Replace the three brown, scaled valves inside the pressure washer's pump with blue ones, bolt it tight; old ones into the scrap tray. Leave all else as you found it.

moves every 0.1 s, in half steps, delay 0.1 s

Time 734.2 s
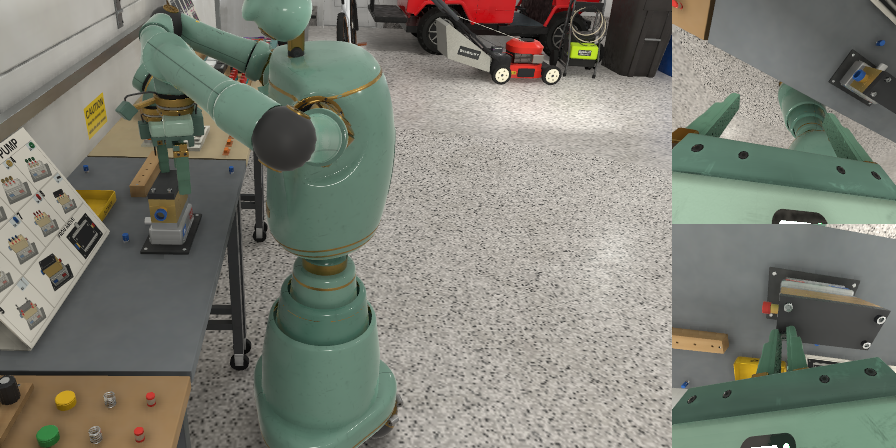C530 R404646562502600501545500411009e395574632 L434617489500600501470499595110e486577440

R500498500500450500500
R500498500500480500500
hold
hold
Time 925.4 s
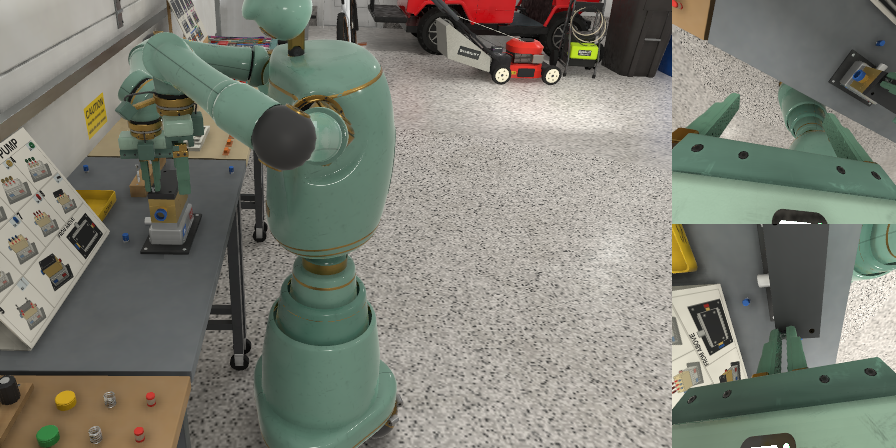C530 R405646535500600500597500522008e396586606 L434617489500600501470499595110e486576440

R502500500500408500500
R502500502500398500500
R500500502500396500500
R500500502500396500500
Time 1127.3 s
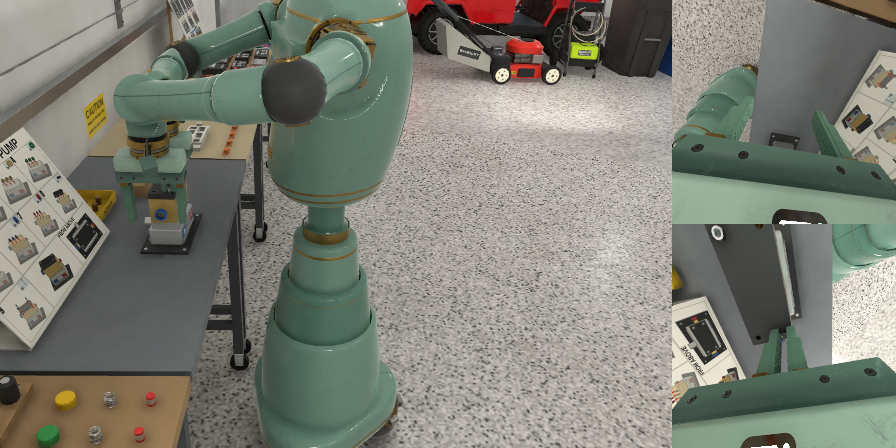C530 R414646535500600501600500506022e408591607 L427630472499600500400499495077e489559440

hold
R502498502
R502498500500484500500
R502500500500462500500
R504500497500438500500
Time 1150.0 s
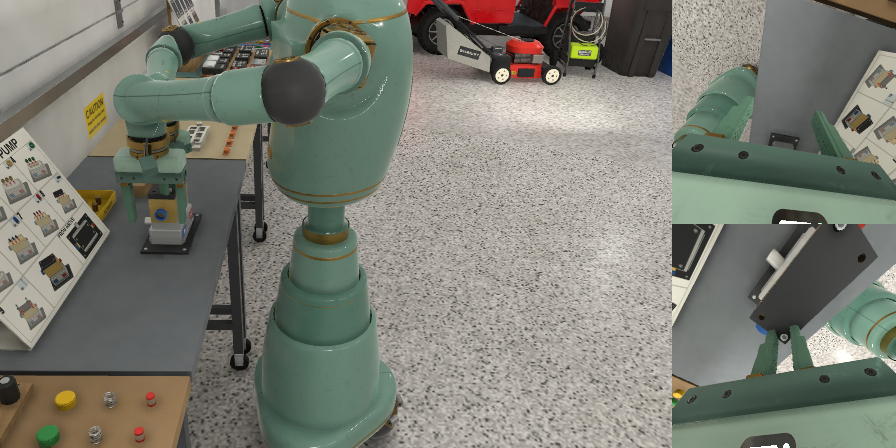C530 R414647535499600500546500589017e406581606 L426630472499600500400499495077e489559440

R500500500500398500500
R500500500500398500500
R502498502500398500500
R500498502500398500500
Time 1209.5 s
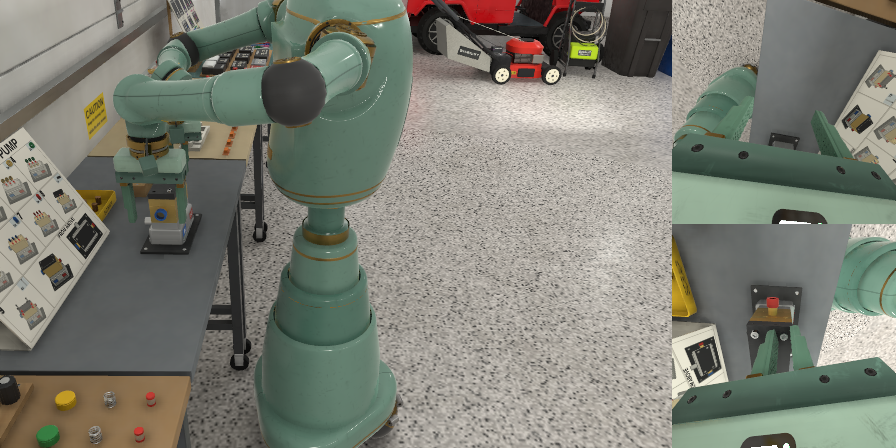C530 R413647562499600501592500539018e404591634 L426630472499600500400499495077e489559439

R502500500502398500500
R502500500502396498500
R502500500500396498500
R500500500500398500500
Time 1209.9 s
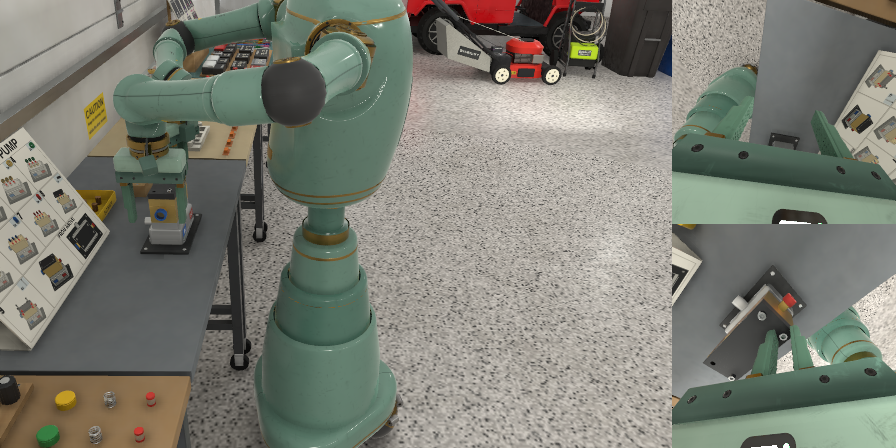C530 R413647562499600501538499593018e402583633 L426630472499600500400499495077e489559439

R502498502500398500500
R502498502500398500500
R500498500500398500500
R500498500500398500500
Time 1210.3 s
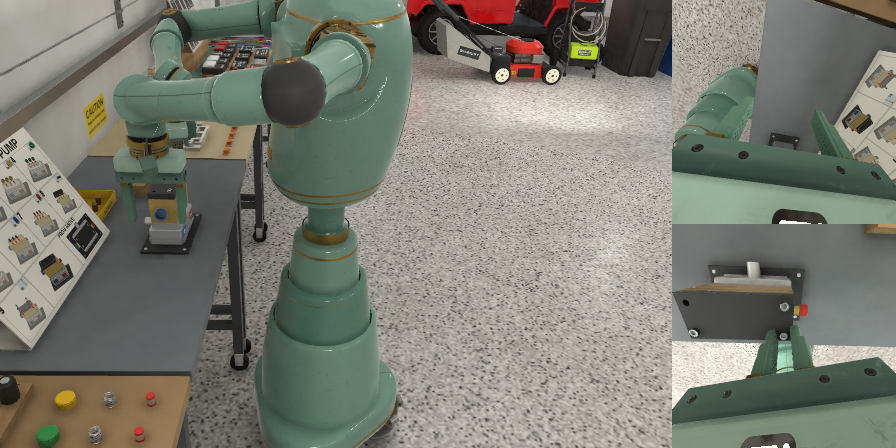C530 R413647562499600500461499592018e400576632 L426630472499600500400499495077e489559439

R500498500500398498500
R500498500500398498500
R500500500500398500500
R500500500500398500500
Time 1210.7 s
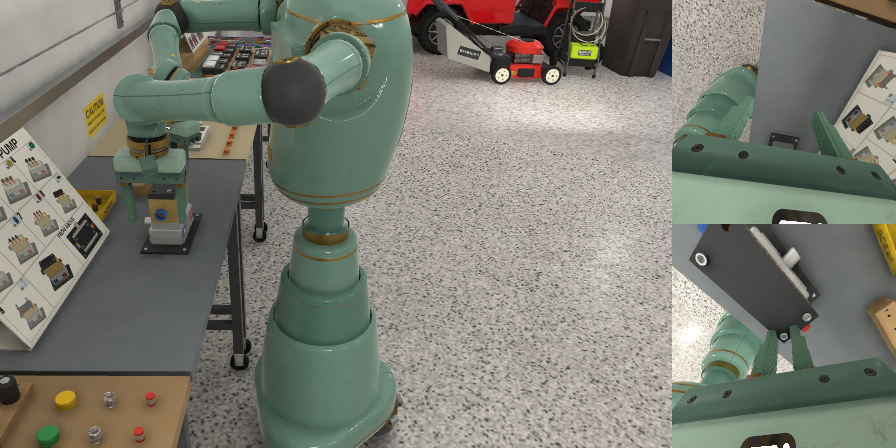C530 R413647562500600500408500538018e400570630 L426630472499600500400499495077e489559439

R500498500500398500500
R500498502500396500500
R500500502500396500500
R500500500500398500500
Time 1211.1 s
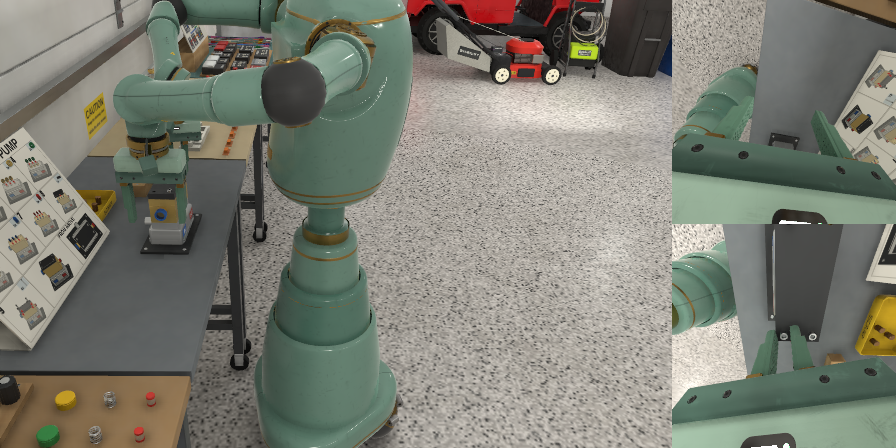C530 R413647562500600500408500461018e399564628 L426630472499600500400499495077e489559439

R500498500502398500500e501484494
R500498500502398500500e502484489
R502498500500398498500
R502500500500398498500
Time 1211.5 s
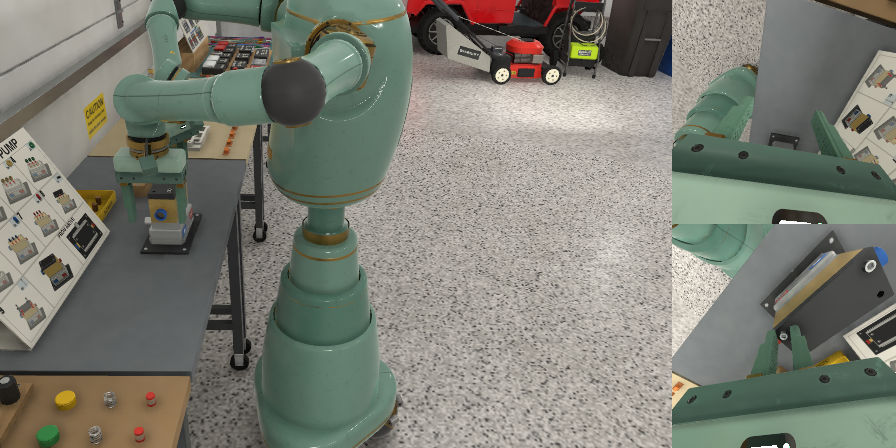C530 R413647562500600500462500408018e400559625 L426630472499600500400499495077e489559439

R500500500500398500500
R500500502500398500500
R502498502502396500500
R502498500502408500500
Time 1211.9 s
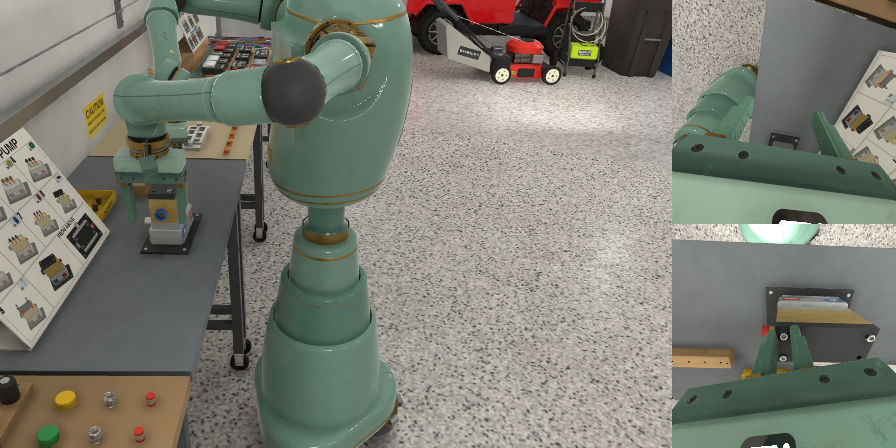C530 R413647562501600500538500408018e400555624 L426630472499600500400499495077e489559439

R500498500500430500500
R500500502500456500500
R500500500500482500500
hold
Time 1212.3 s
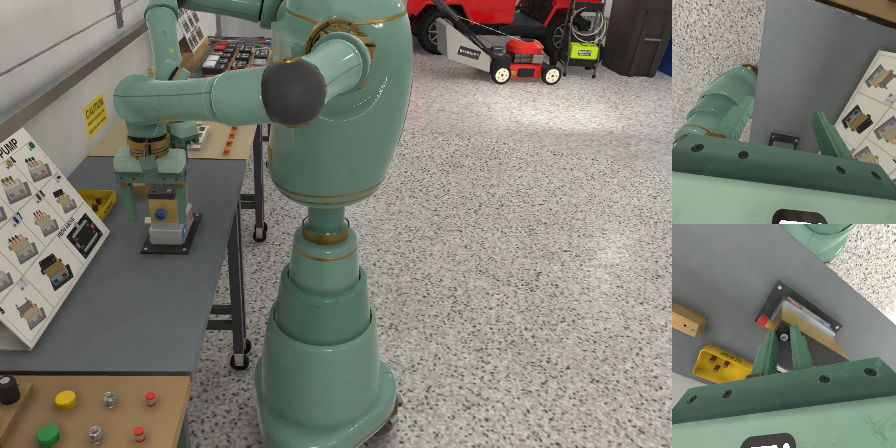C530 R413647562500600501575501434018e401552622 L426630472499600500400499495077e489559439

R502498500
hold
R500498502500500500500
R500498502
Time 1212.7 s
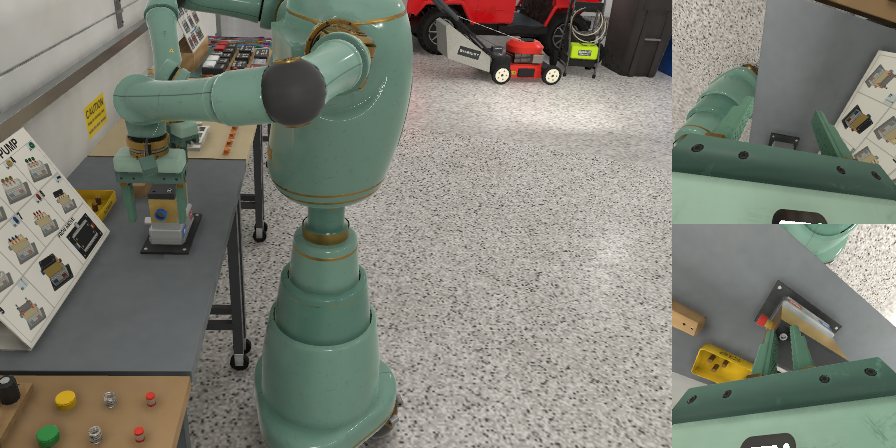C530 R413647562500600501575501434018e401552621 L426630472499600500400499495077e489559439

R502496500500500500489
hold
R502498500
hold
R502498500500510500500
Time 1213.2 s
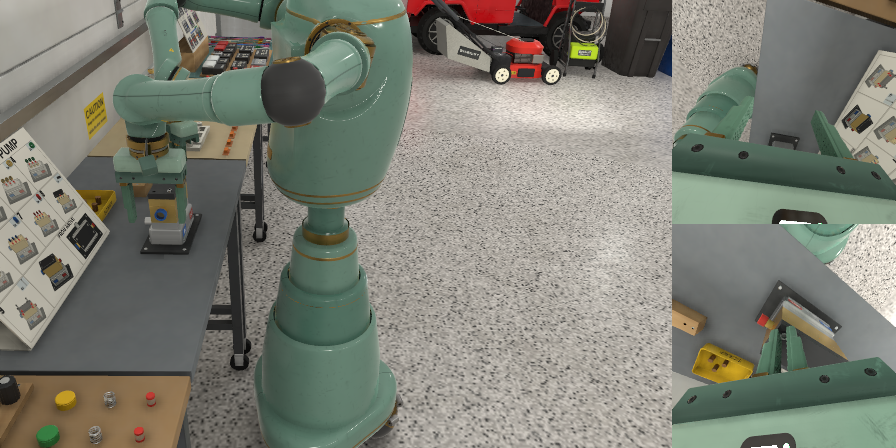C530 R413646562500600501575501434009e401552622 L426630472499600500400499495077e489559439

R502498500500526500500
R502498500500544500500
R502498500498564500500
R502500500498576500500
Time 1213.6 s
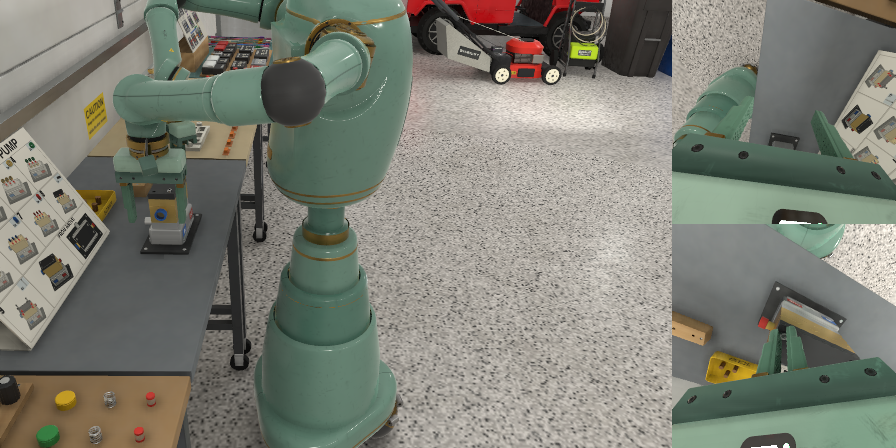C530 R413646562500600501562501421009e401553622 L426630472499600500400499495077e489559439

R502500500500580500500
R502500500500580500500
R500500500500580500500
R500500500500580500500
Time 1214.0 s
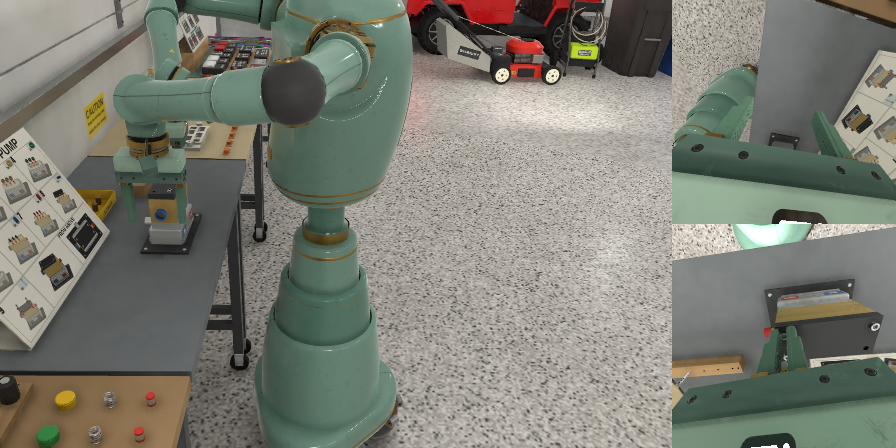C530 R413646562500600501507501400009e400556624 L426630472499600500400499495077e489559439

R502500500498580500500
R502500500498580500500
R502500500500578500500
R502500500500578500500
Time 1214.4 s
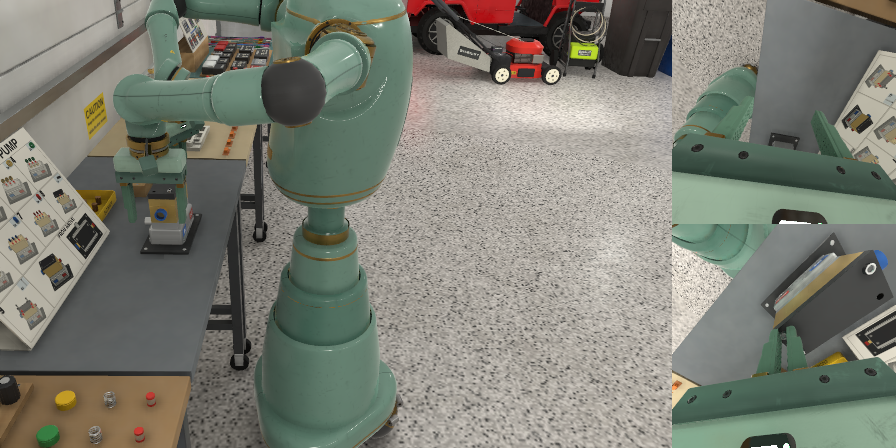C530 R413646562500600500448500415009e400559625 L426630472499600500400499495077e489559439

R502500500498580500500
R500500502498580500500
R502498502500580500500
R502498502500580500500
